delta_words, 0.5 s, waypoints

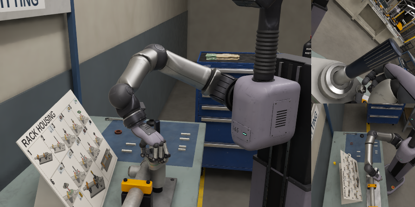R -7 437 806, 0 100 0, 83 0 -56, 11, tips 15 23 90, 14 56 92, 6 37 62, -8 34 55. Base. Camera 572, 0 31 95, 100 1 0

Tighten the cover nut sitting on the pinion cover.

R right 3 ccw 52 close 1t500500500i499500500m500500500r500500500 B500500500
